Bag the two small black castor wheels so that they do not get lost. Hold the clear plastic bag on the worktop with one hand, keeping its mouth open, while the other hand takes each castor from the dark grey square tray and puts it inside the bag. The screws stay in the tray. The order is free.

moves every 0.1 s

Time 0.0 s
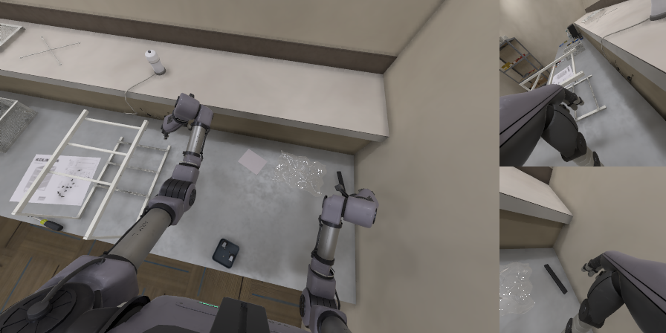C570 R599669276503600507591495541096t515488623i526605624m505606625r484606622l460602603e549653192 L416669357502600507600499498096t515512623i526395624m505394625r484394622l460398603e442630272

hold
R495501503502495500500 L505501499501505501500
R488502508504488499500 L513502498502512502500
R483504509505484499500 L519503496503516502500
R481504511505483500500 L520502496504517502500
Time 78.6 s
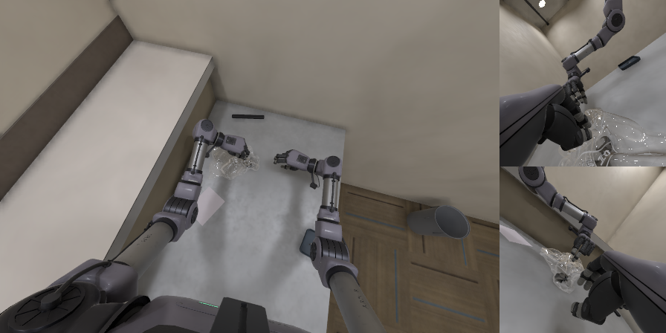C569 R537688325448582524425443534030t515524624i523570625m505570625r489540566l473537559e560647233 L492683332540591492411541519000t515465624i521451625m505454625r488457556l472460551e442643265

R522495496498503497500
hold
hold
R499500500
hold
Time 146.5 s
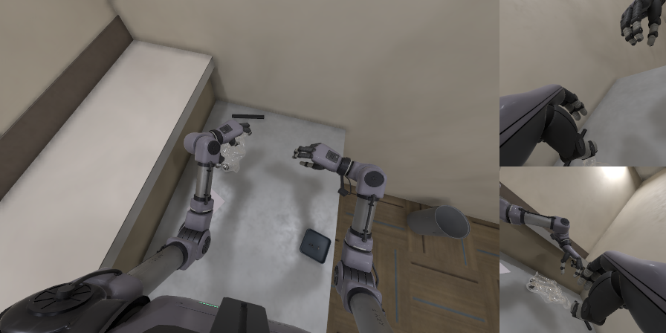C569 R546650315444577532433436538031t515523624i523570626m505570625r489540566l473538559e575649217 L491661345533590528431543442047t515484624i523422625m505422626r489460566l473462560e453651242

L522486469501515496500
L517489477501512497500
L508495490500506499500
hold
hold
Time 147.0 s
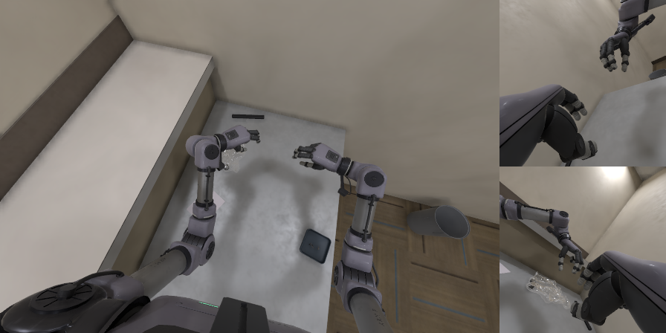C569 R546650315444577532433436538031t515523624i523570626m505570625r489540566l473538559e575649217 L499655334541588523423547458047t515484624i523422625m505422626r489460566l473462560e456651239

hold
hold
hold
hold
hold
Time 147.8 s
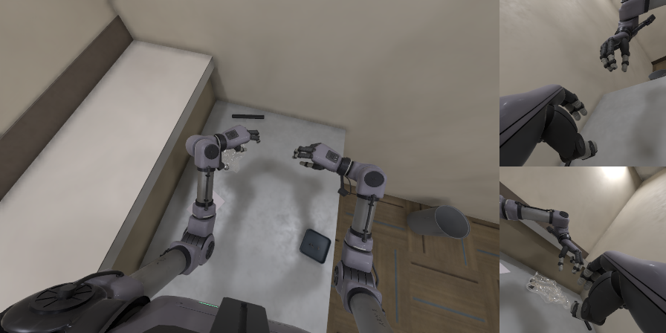C569 R546650315444577532433436538031t515523624i523570626m505570625r489540566l473538559e575649217 L499655334541588523423547457047t515484624i523422625m505422626r489460566l473462560e456651240

done
